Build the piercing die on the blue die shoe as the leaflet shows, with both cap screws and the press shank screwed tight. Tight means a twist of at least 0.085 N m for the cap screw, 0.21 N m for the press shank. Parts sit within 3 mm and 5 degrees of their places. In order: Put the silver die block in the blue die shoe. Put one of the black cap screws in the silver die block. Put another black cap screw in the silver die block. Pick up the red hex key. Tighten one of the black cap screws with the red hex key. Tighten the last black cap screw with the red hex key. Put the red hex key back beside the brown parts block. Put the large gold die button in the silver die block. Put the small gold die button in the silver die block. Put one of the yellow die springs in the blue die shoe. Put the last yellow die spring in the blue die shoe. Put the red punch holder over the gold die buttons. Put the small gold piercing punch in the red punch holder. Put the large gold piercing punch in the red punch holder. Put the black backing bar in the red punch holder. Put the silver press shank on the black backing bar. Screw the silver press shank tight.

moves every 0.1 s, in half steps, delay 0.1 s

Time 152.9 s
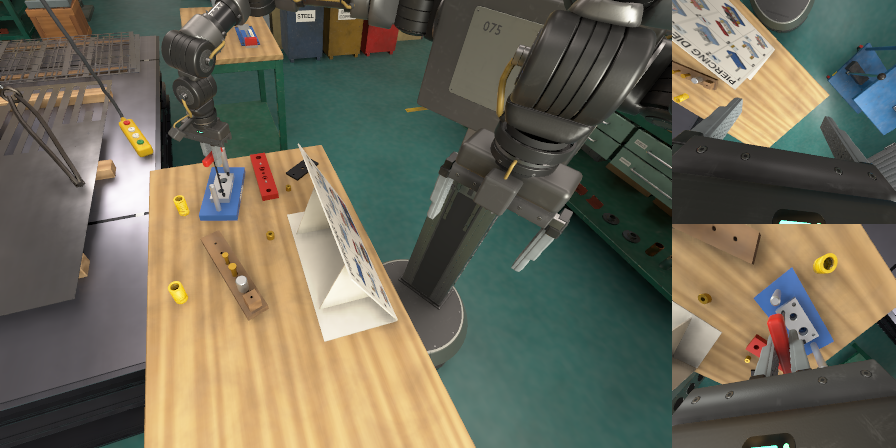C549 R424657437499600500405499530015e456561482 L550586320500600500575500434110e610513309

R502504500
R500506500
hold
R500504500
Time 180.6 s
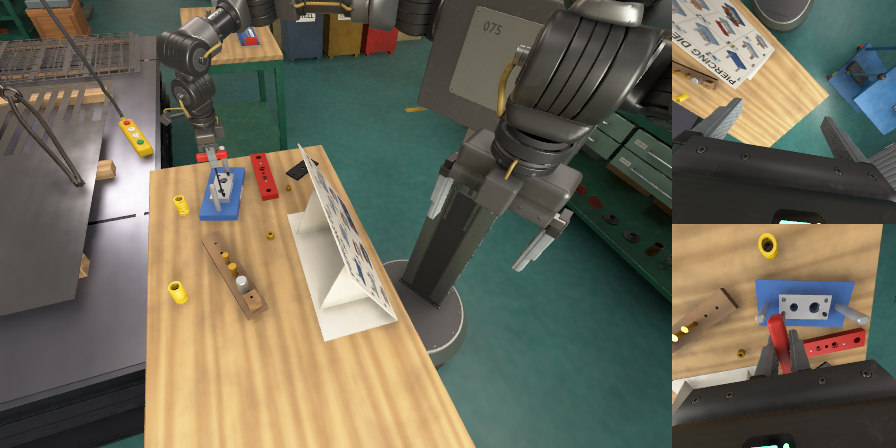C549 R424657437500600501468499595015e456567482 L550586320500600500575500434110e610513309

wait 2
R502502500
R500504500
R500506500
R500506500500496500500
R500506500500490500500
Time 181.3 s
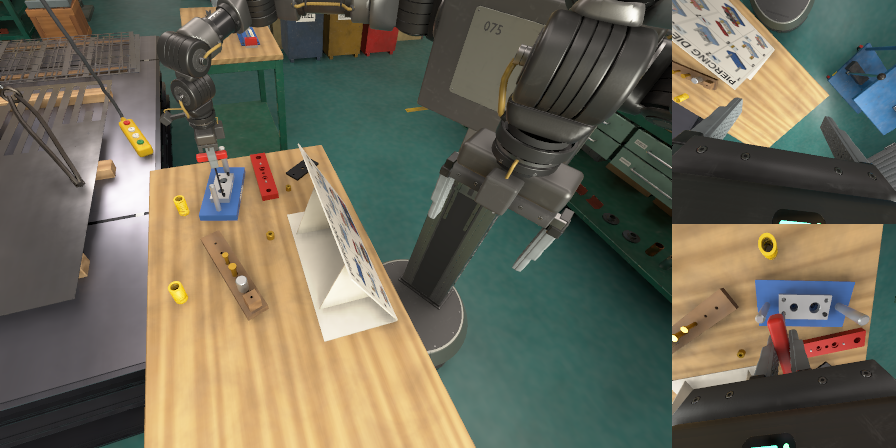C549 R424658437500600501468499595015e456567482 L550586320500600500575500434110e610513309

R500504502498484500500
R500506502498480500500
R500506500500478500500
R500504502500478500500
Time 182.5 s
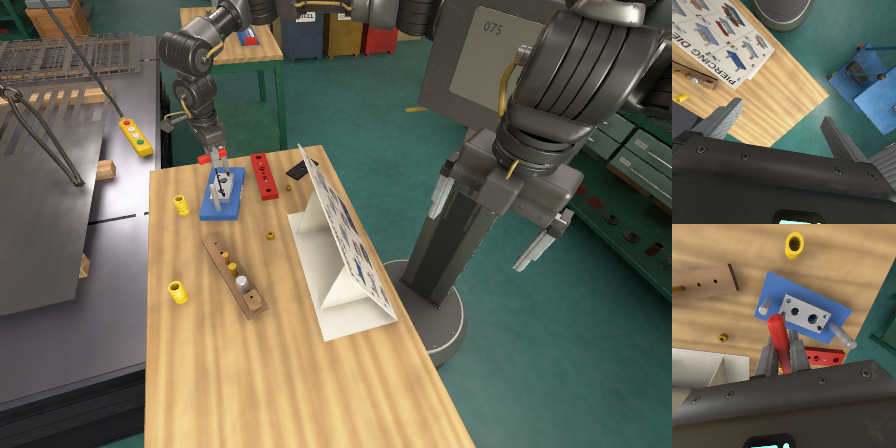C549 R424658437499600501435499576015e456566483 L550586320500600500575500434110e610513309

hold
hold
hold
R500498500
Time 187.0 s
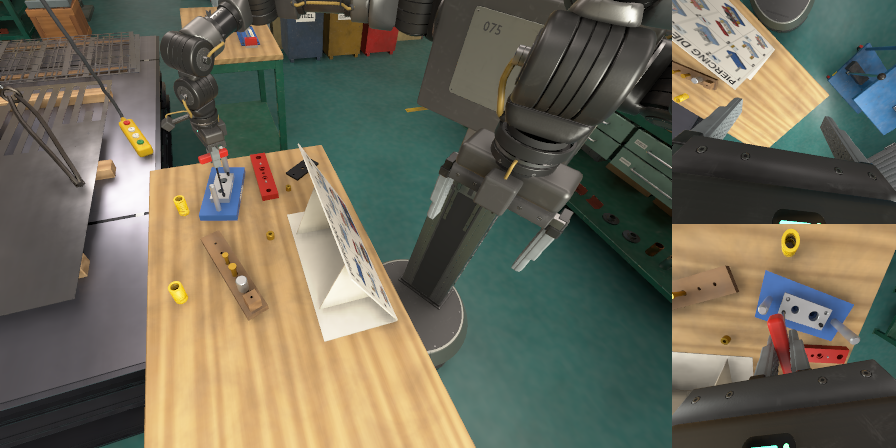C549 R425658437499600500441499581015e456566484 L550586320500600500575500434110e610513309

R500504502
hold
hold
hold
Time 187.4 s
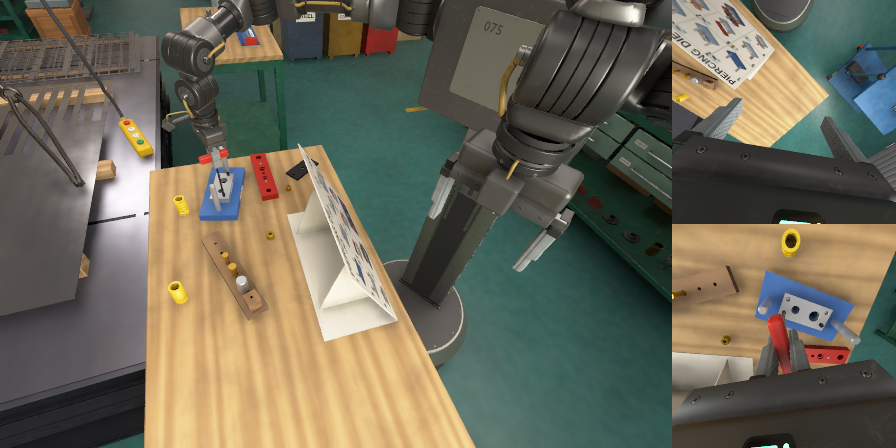C549 R425658437499600500441499581015e456567484 L550586320500600500575500434110e610513309

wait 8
R500502500
hold
R500500500502502500500
R500500500502506500500
R500500502500512500500
R500500502500514500500
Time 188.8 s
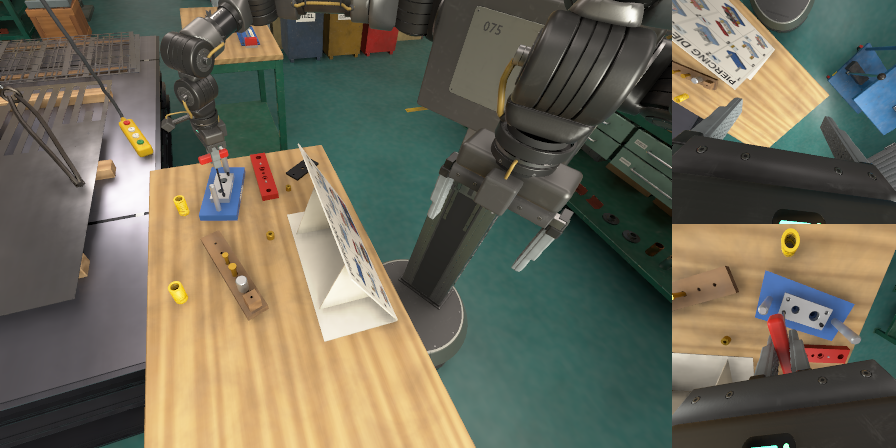C549 R425658437499600501442499581015e456566483 L550586320500600500575500434110e610513309

R500500502500514500500
R500500500502512500500
R500500500502512500500
R500500502500512500500
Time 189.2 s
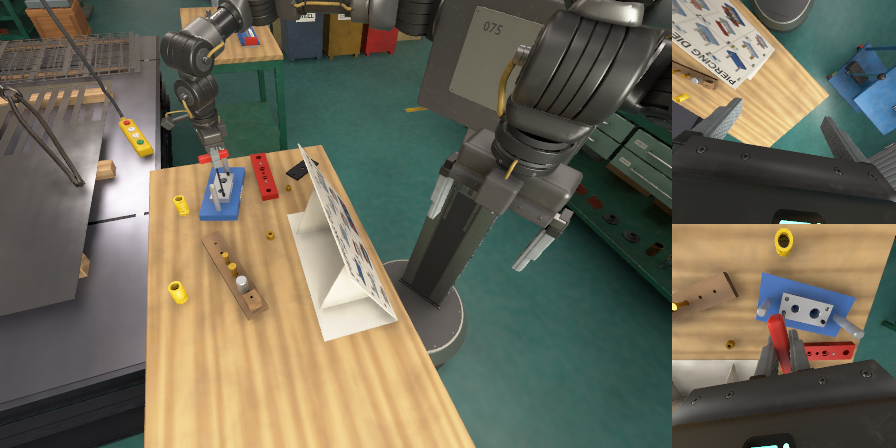C549 R425658437499600500450499586015e456567483 L550586320500600500575500434110e610513309

R500502502500514500500
R500500502500514500500
R500500500502514500500
R500500500502512500500
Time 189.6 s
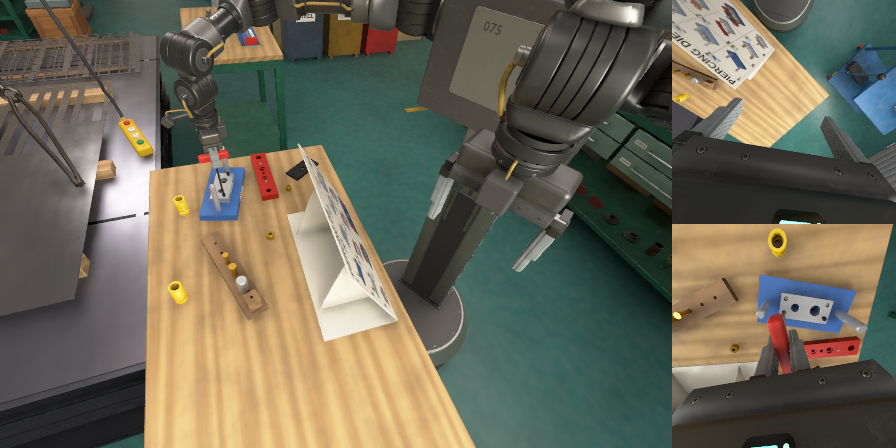C549 R425658437500600500457500590015e456567484 L550586320500600500575500434110e610513309

R500502498502512500500
R500502502500512500500
R500500502500514500500
R500500502500514500500
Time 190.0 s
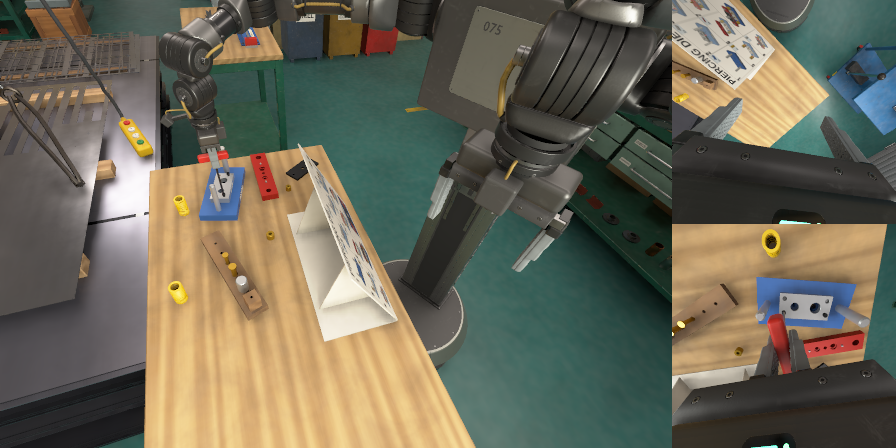C549 R425658437500600501465499594015e456567483 L550586320500600500575500434110e610513309

R500500500502512500500
R500500500502512500500
R500500502500512500500
R500500502500514500500
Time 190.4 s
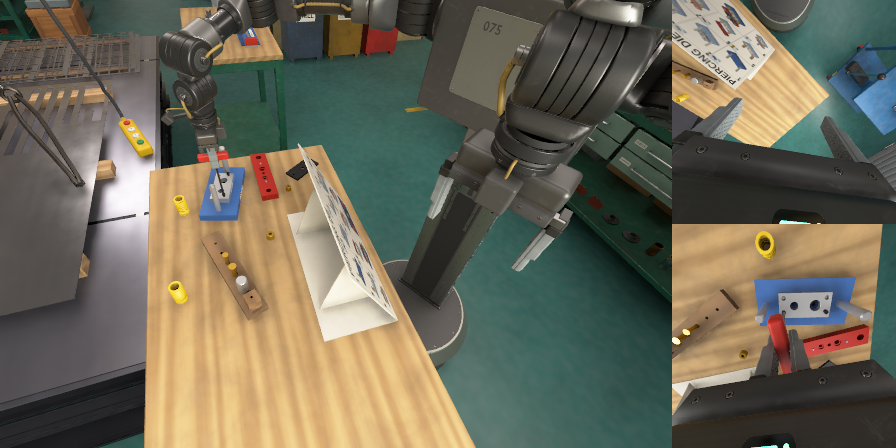C549 R425658437500600501473499596015e456568483 L550586320500600500575500434110e610513309

R500500502500514500500
R500500500502514500500
R500500500502512500500
R500500500502512500500
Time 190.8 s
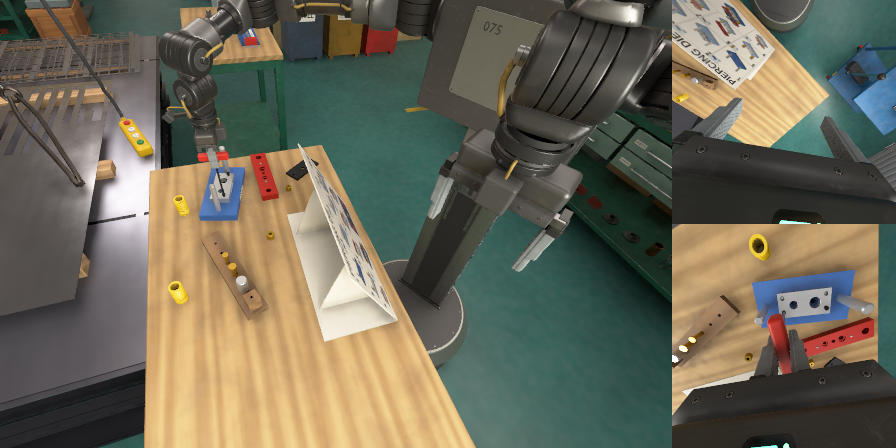C549 R425658437500600500482500598015e456568483 L550586320500600500575500434110e610513309

R502500502500512502500
R502500502500514502500
R500500502500514500500
R500500500502514500500
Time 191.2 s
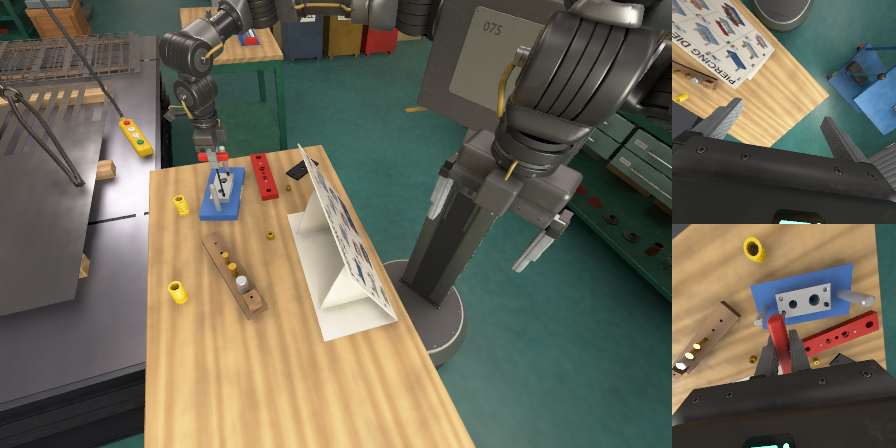C549 R425658437500600500491500600015e456568484 L550586320500600500575500434110e610513309

R500502500502512500500
R500502500502512500500
R500502502500512500500
R500500502500512500500
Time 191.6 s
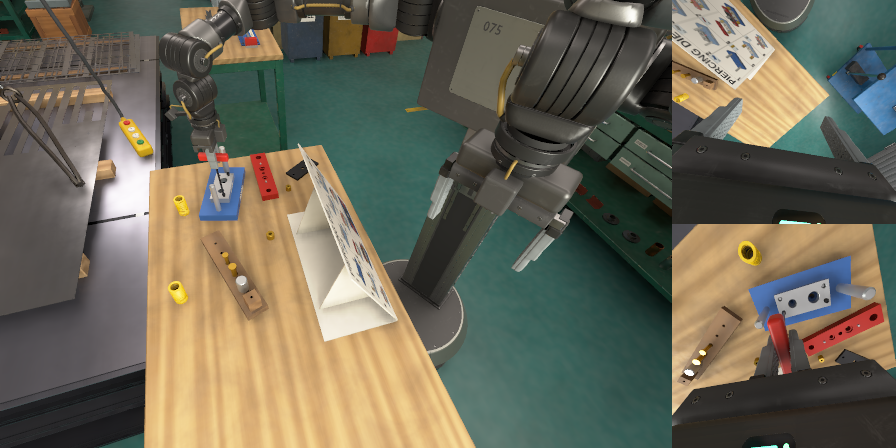C549 R425658437500600501499499600015e456569483 L550586320500600500575500434110e610513309

R500498500500496500500
R500498500
hold
hold
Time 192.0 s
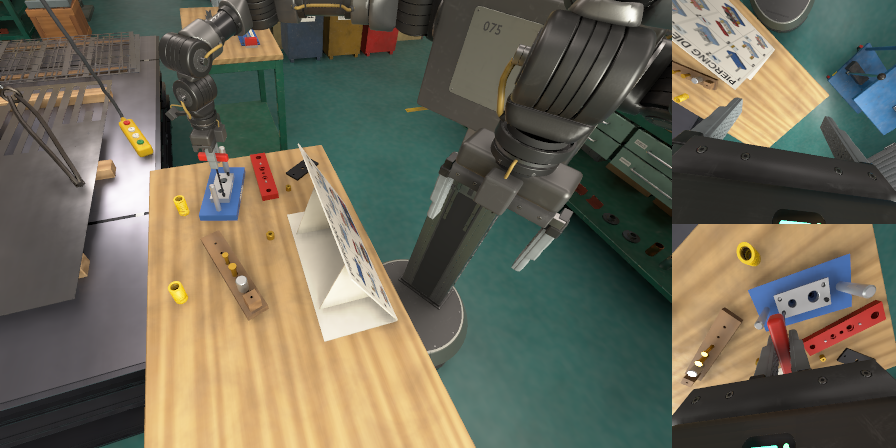C549 R425658437500600500500500600015e456569483 L550586321500600500575500434110e610513309

hold
R500500500
R500502500
R500504500
R500506500
hold
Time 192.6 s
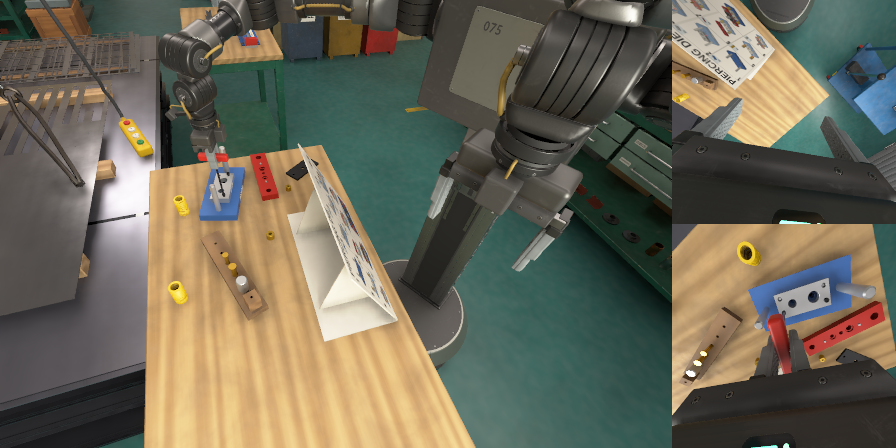C549 R425659437500600500500500600015e456569483 L550586321500600500575500434110e610513309

hold
hold
R500504500
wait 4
R500506502
hold
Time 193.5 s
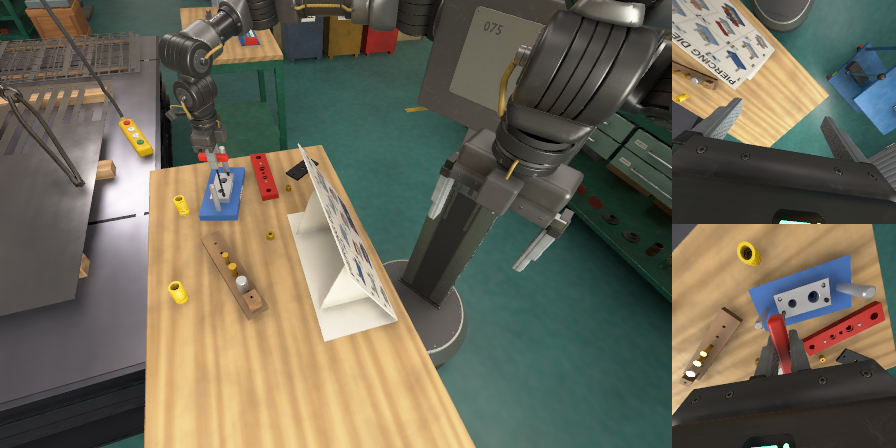C549 R425659437500600501500499600015e456569483 L550586320500600500575500434110e610513309

R500508500
R500508500
R500508500500508500500
R500508500500522500500
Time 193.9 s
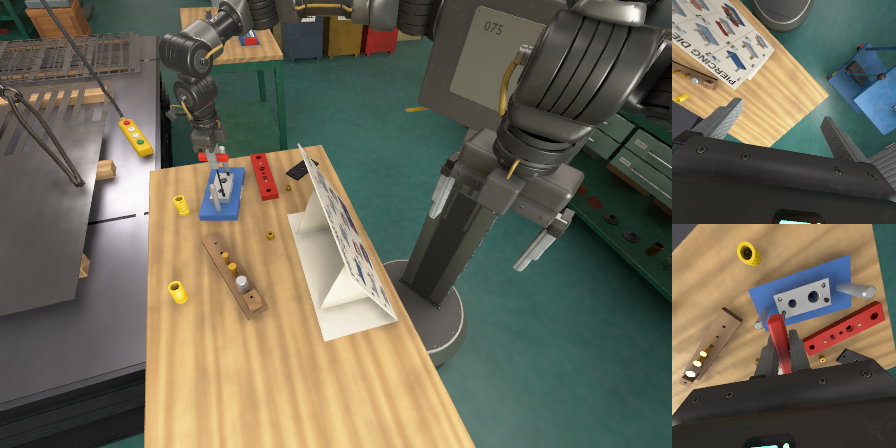C549 R425659437500600501500499600015e456569483 L550585320500600500575500434110e610513309

R498508500500534498500
R498508500500540498500
R500508500500542500500
R500508502500542500500
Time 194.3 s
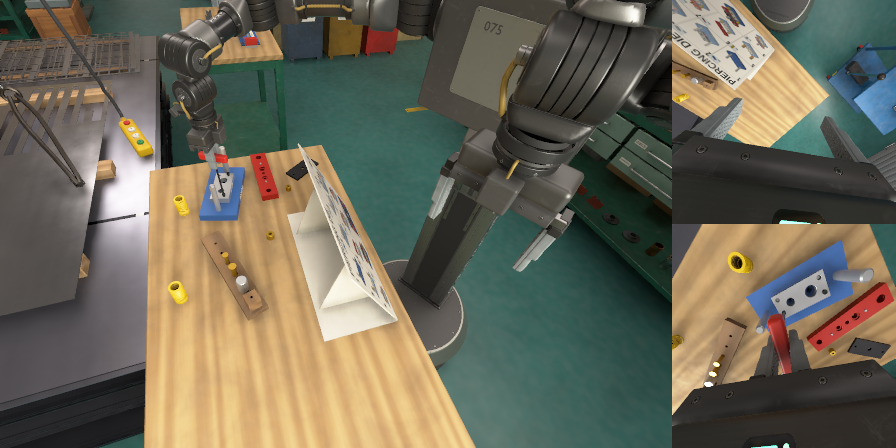C549 R425659437501600501522499598015e456570483 L550586320500600500575500434110e610513309

R500508502500540500500
R498508500500542498500
R502508502500542500500
R502510500500542500500
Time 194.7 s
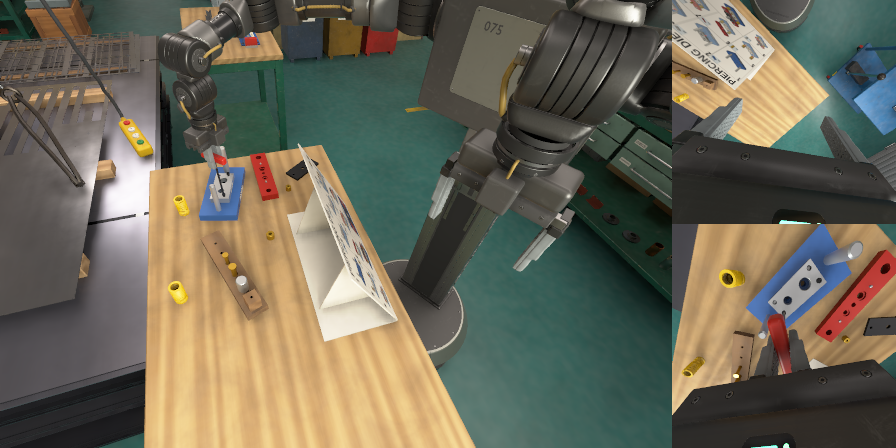C549 R425659437501600501547499588015e457571483 L550586321500600500575500434110e610513309

R502508500500540500500
R500508502500540498500
R500508500500542498500
R500508500500542498500
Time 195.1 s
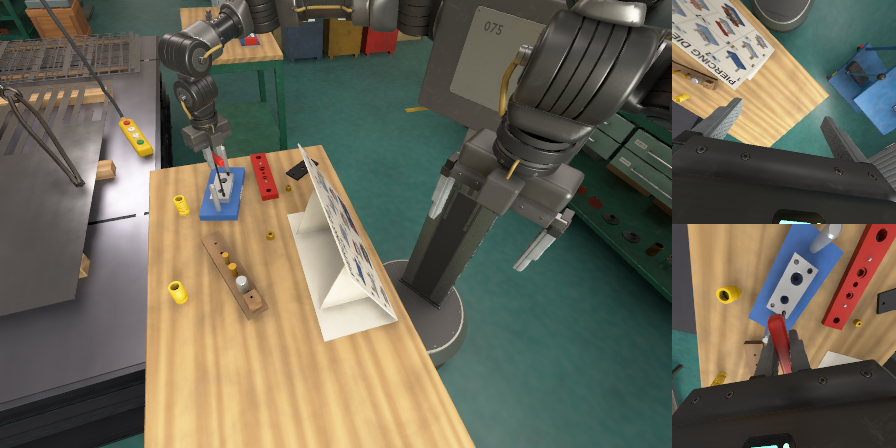C549 R425659437500600500569500573015e457572484 L550586320500600500575500434110e610513309

R500510500500542498500
R500508500500540498500
R500508500500542498500
R500508500500542498500
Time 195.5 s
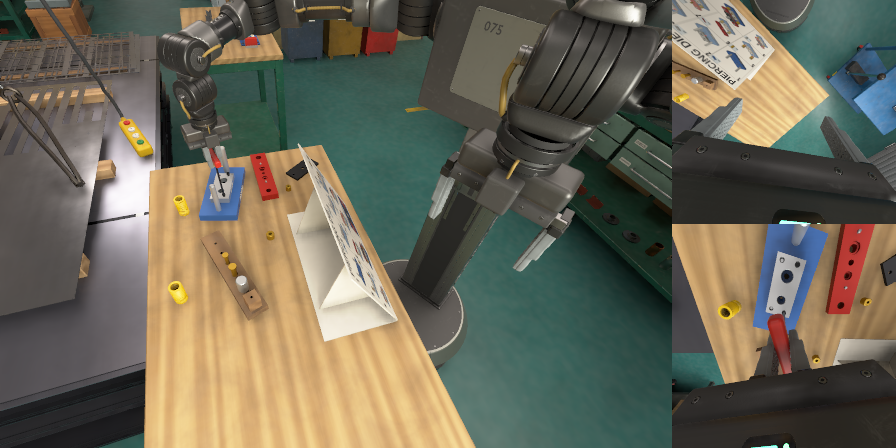C549 R425659437500600500586499551015e457572484 L550586320500600500575500434110e610513309

R500510500500542498500
R502508500500542500500
R502508502500540500500
R498508502500542498500
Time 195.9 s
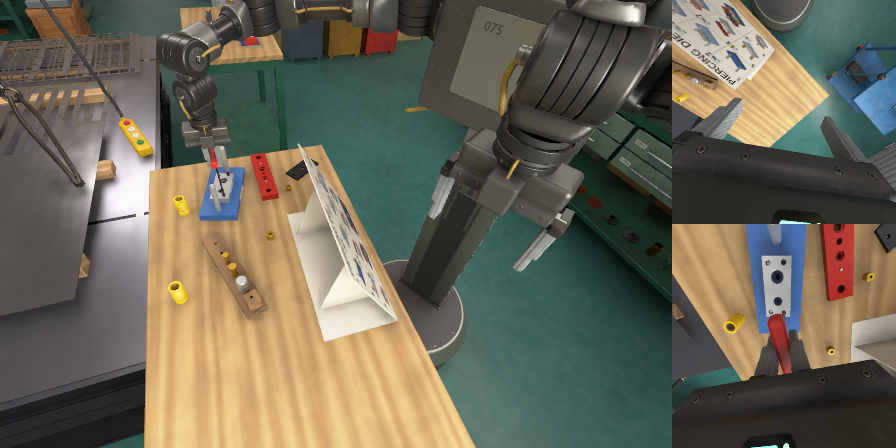C549 R425659437500600500597500526015e457573483 L550586320500600500575500434110e610513309

R501508504498542498500
R500510502500542498500
R502508500500540500500
R500508502500540498500
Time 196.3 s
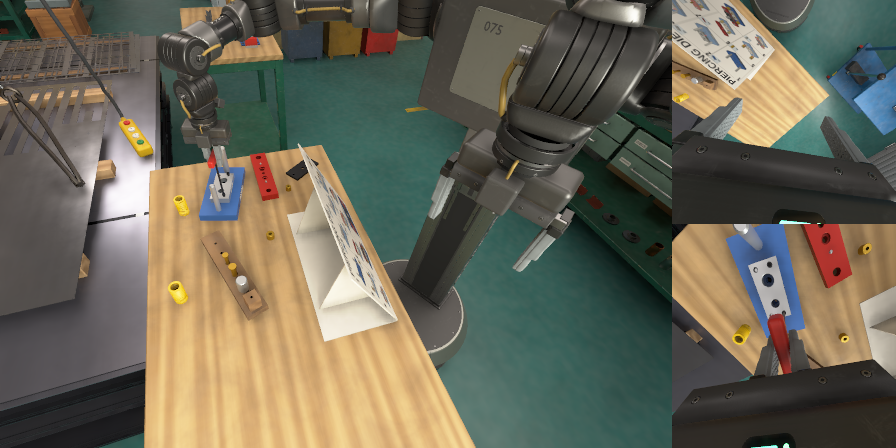C549 R425659437501600499600499499015e457574485 L550586320500600500575500434110e610513309

R500508500500542498500
R500510500500542498500
R502510498502542500500
R502508502500542500500
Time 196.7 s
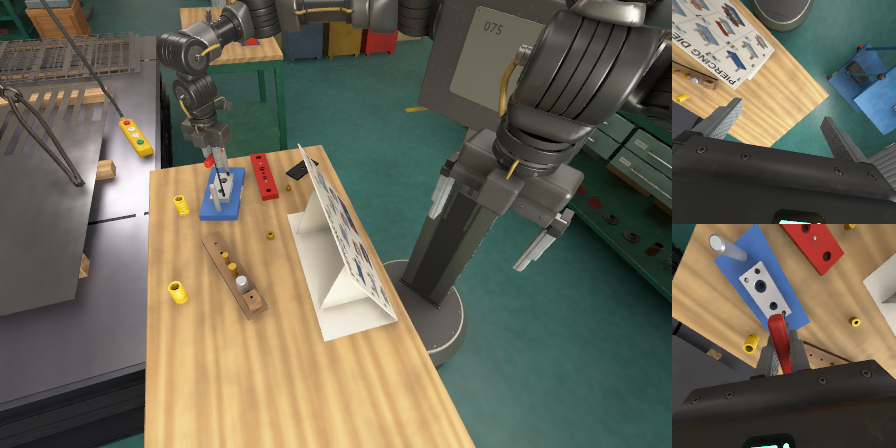C549 R425659437501600499596499472015e457575484 L550585320500600500575500434110e610513309

R498508502500542498500
R499508504498540498500
R498510502500540498500
R500510502500542500500
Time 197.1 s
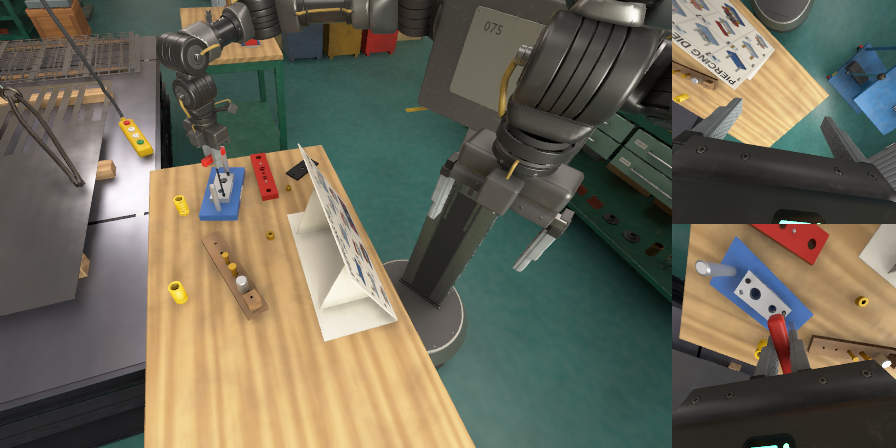C549 R425659437501600499585499448015e457576485 L550586320500600500575500434110e610513309

R500508500502542500500
R500508500502542500500
R502508502500542500500
R500510502500542500500
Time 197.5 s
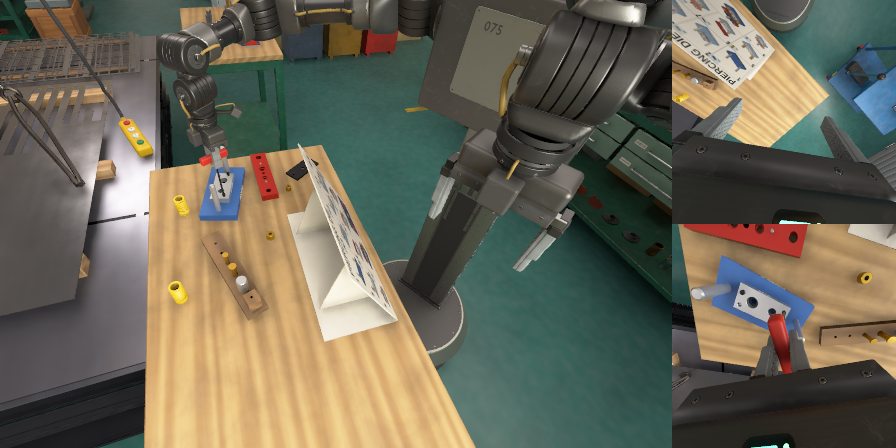C549 R425659437501600499567499426015e458577485 L550586320500600500575500434110e610513309

R500510502500540500500
R498508502500540498500
R498508502500542498500
R498508502500542498500
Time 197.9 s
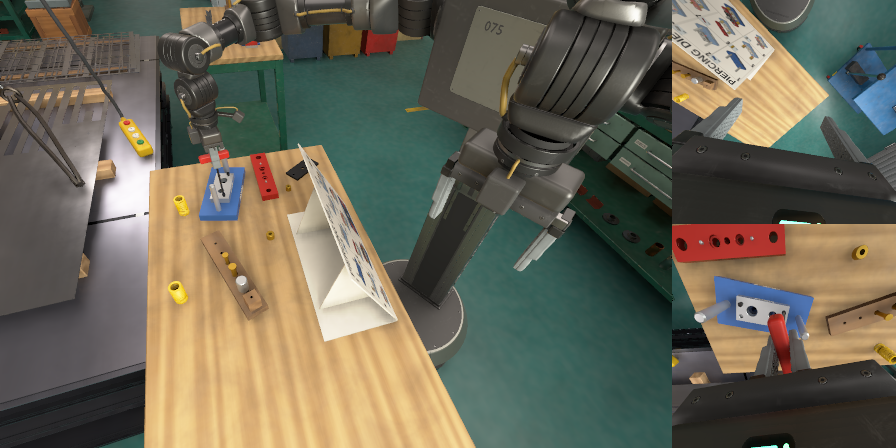C549 R425659437500600498545499411015e458577485 L550585320500600500575500434110e610513309

R500510500502540500500
R500510500502540500500
R502504502500532500500
R502498502500516500500
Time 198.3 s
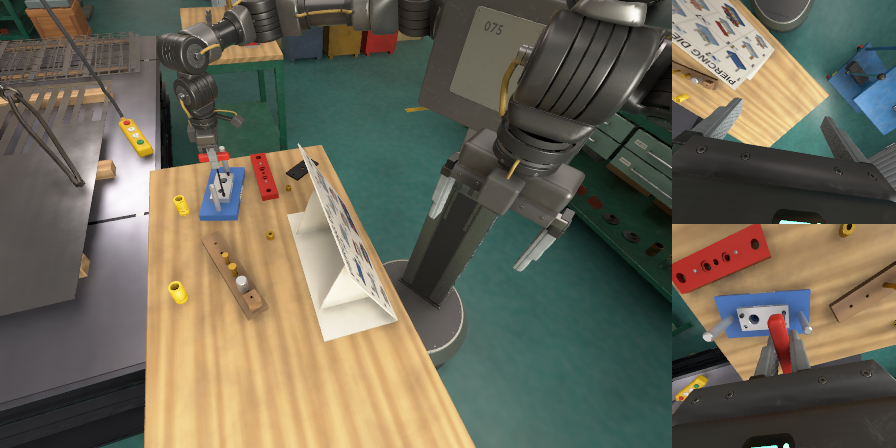C549 R425659437500600499520499402015e458578485 L550585320500600500575500434110e610513309

R502498502500500500500
R502498500502492500500
R502496502500492500500
R500494500500494500500
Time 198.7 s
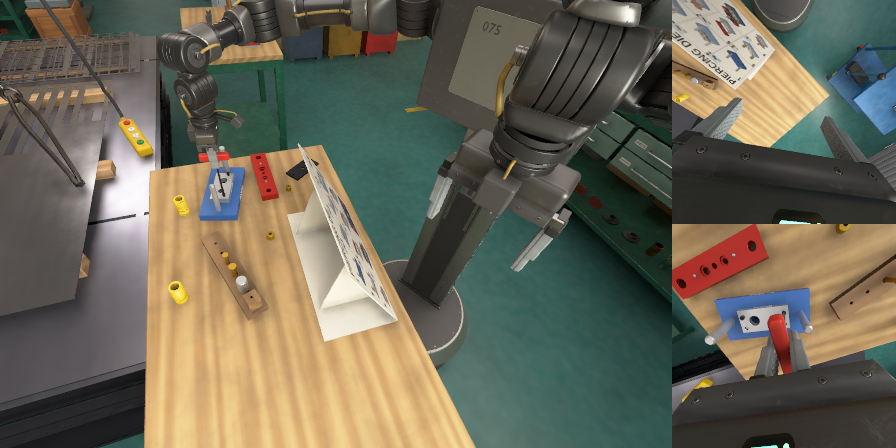C549 R425659437500600499519499402015e458578486 L550586320500600500575500434110e610513309

R500492502
R500494500
R500494500
hold
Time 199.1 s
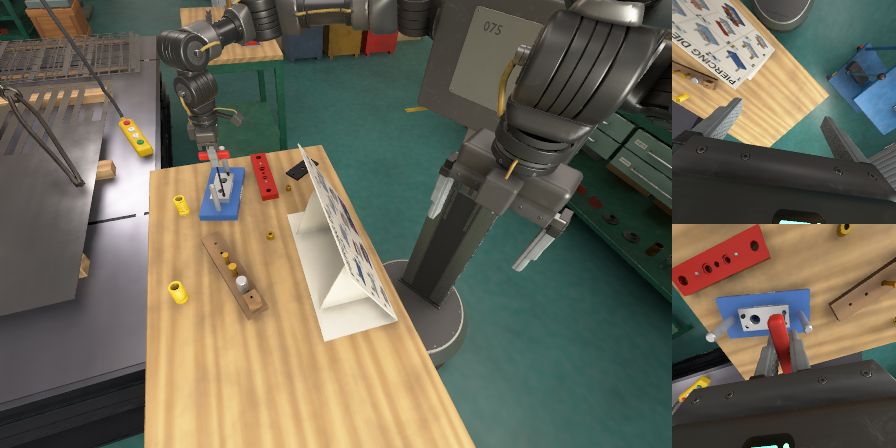C549 R425657438500600498521498402015e458578486 L550586320500600500575500434110e610513309

hold
hold
Re497492496
hold
hold
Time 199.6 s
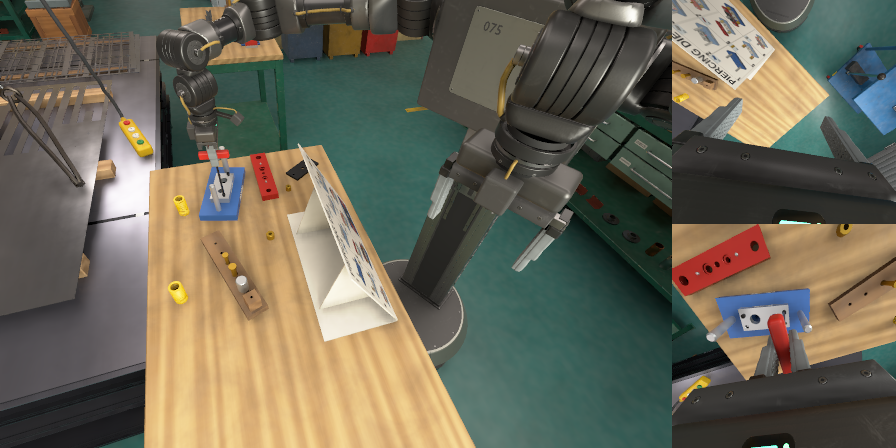C549 R425657437500600499521499402015e458577486 L550586320500600500575500434110e610513309

hold
hold
R502500500 L502498500
Re498492498 L502492500e500486502
R500502500e499484494 L500482500e500476502
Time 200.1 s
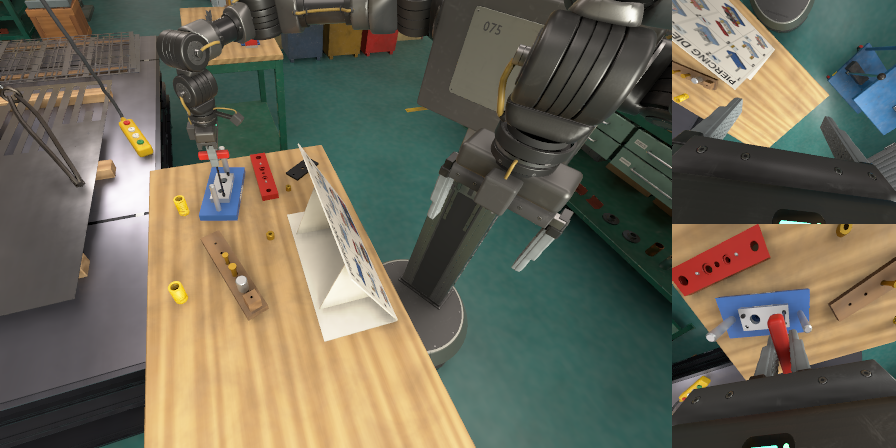C549 R425657437500600499521499402015e458577486 L550585320500600500575500434110e610513309

R500500500e501480494 L500474500e500470502
R500500500e501484494 L500474500e500474500
L502480500
hold
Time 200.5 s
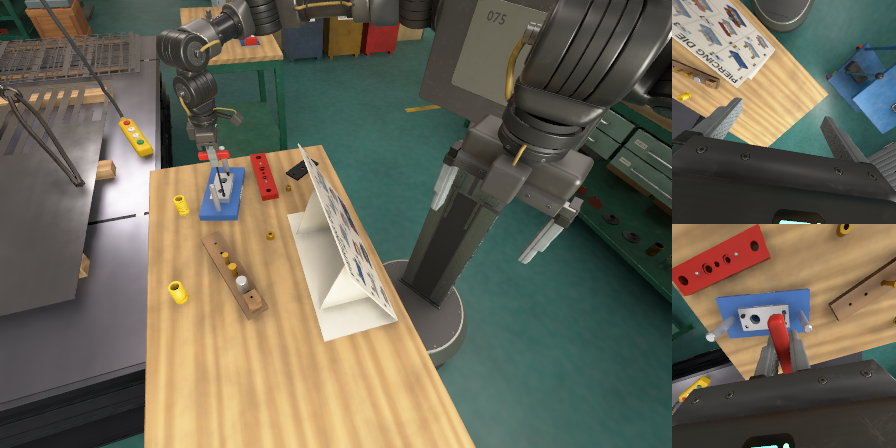C549 R425657437500600499521499402015e458574485 L550581320500600500575500434110e610508309

hold
hold
hold
R502494502
R500492500500494500500e498486498
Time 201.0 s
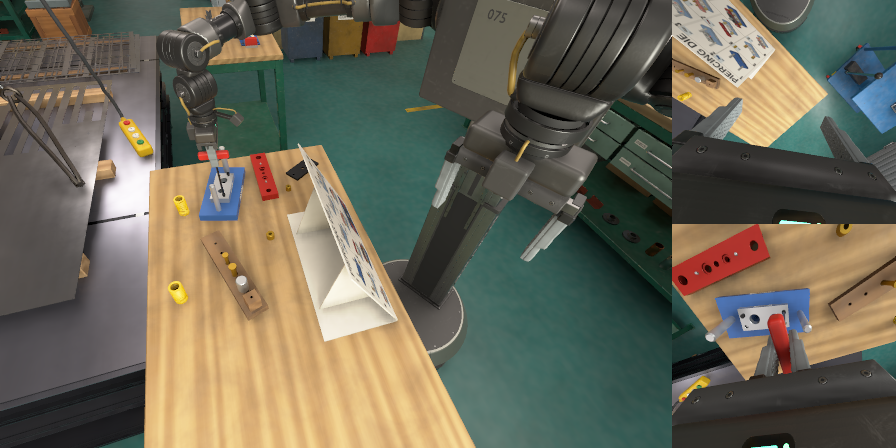C549 R425657437500600499521499402015e458573485 L550580320500600500575500434110e610507309

R500494500500458500500e495466497
R502498500500418502500e490458491
R502500500500392502500
R502498500500386502500
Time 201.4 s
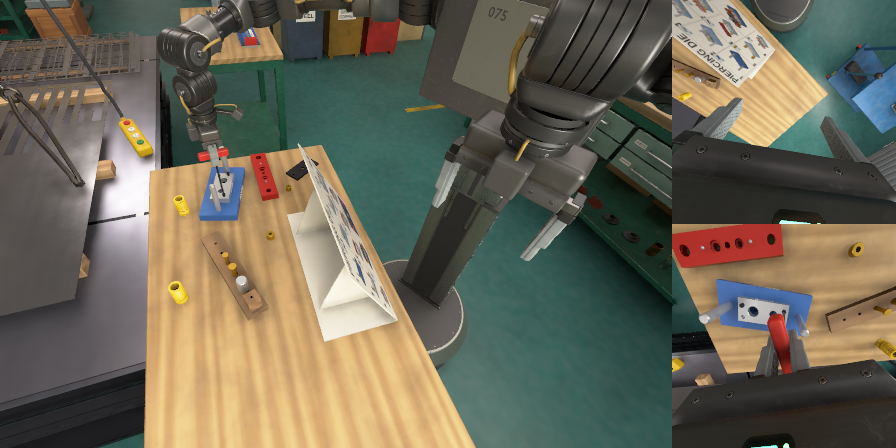C549 R425657437500600499553499415015e457568485 L550580320500600500575500434110e610507309

R500498500500388500500
R502498500500386502500e497486496
R500500500500386502500
R500498498500386502500
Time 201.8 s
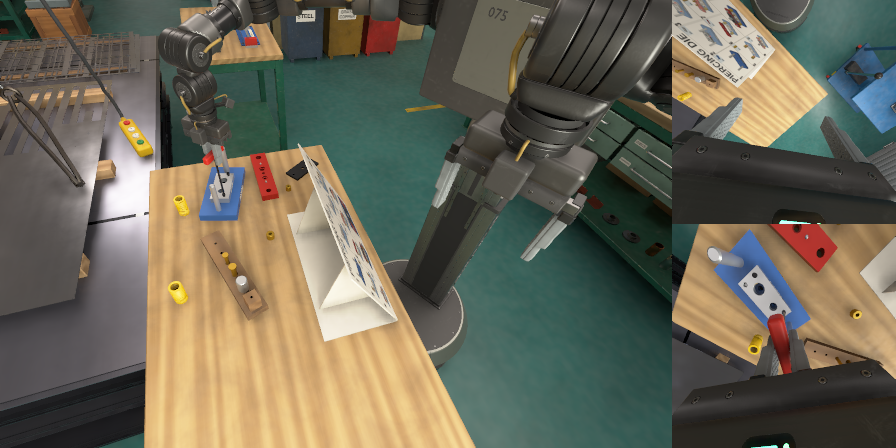C549 R425656437500600499597500475015e457566484 L550580320500600500575500434110e610507309

R500500500500386500500
R500498500498386502500
R502500500500386502500e497484496
R500498500500388502500
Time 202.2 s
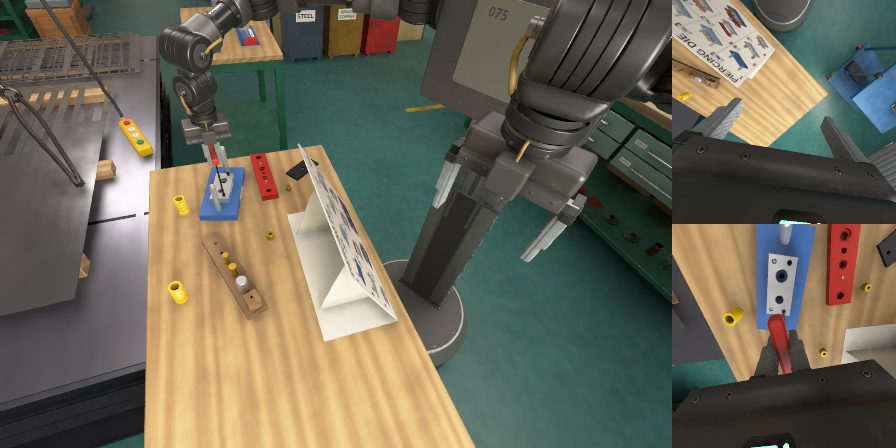C549 R425656437500600499587501548015e457564484 L550580320500600500575500434110e610507309

R502498498500384502500
R500498500500386500500
R500500498500386500500
R500500500500388502500
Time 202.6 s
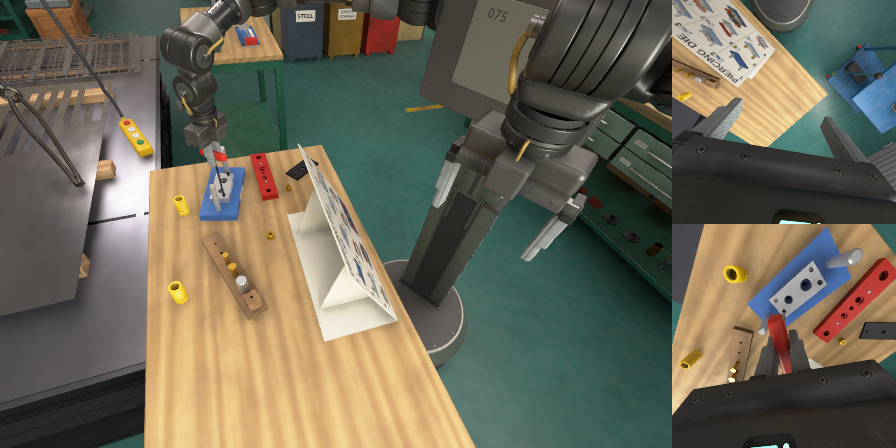C549 R425656437500600499530501596015e456561483 L550580320500600500575500434110e610507309

R500500502498386502500
R500498502498386502500
R500498500500384500500
R502498500500384502500
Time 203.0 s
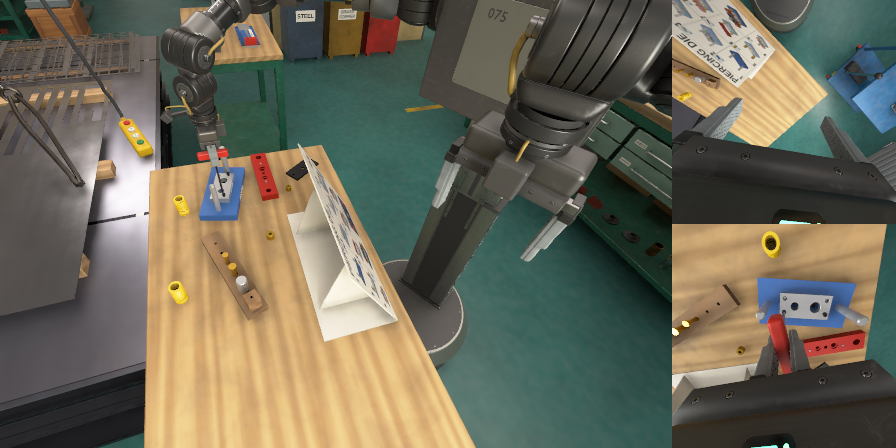C549 R425656437500600499456501590015e456560483 L550580320500600500575500434110e610507309

R502498500500386502500
R500500500500394500500e499482496
R500498498500428500500 Le500500500
Re499492494
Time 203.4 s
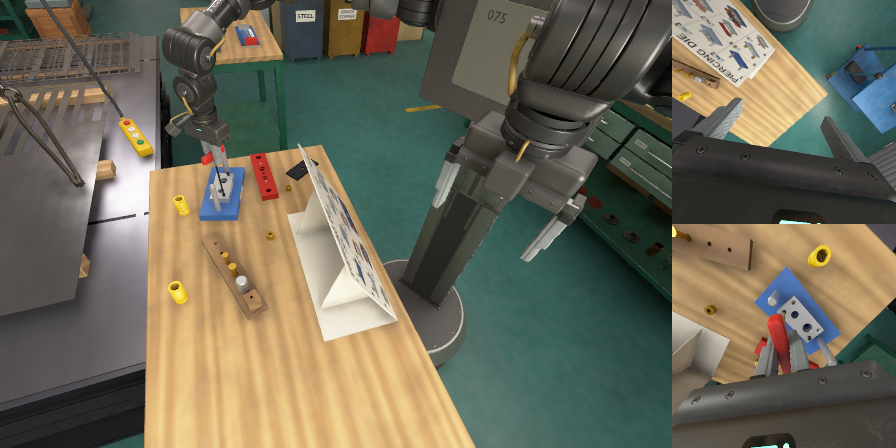C549 R425657437500600499407501537015e456557482 L550580320500600500575500434110e610507309

hold
R503504504500500500500
hold
hold
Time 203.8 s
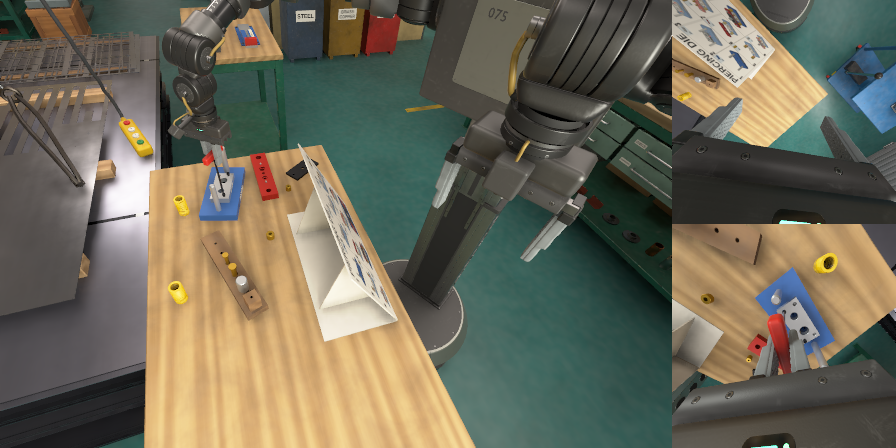C549 R425656437500600499405500531015e456556481 L550580320500600500575500434110e610507309

hold
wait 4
R500502502
R500502500502500500500
R500502500
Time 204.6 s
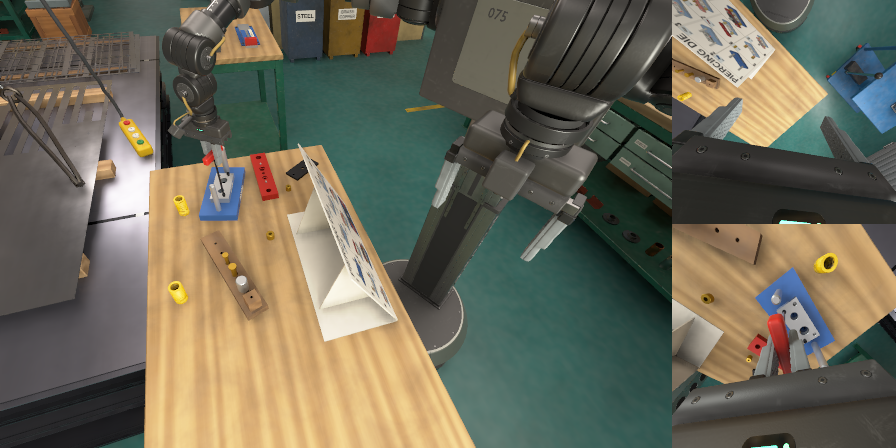C549 R425656437500600499405500531015e456556481 L550580320500600500575500434110e610507309

hold
hold
hold
hold
